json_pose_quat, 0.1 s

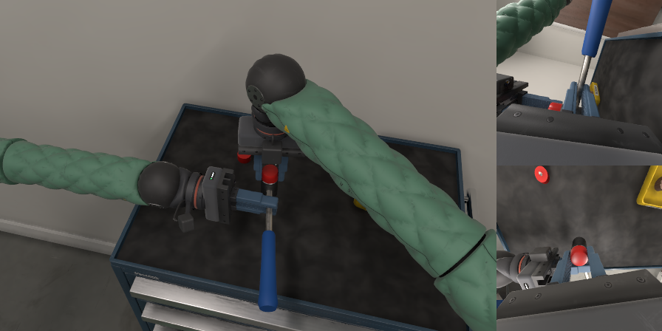R 680 -232 161, 0 0 -100, 32 -95 0, 30. L 637 -250 124, 15 -99 0, 0 0 -100, 10. Camera 177 -386 817, 59 23 -77, 36 -93 0
{"right": {"position": [0.680, -0.232, 0.161], "rotation": [0.001, -0.987, -0.160, 0.001], "gripper": 0.030}, "left": {"position": [0.637, -0.250, 0.124], "rotation": [0.050, -0.053, 0.705, -0.705], "gripper": 0.010}}

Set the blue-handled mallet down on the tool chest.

{"right": {"rotation": [0.002, -0.997, -0.073, 0.001], "gripper": 0.020}, "left": {"position": [0.637, -0.249, 0.126], "rotation": [0.047, -0.055, 0.704, -0.706], "gripper": 0.000}}
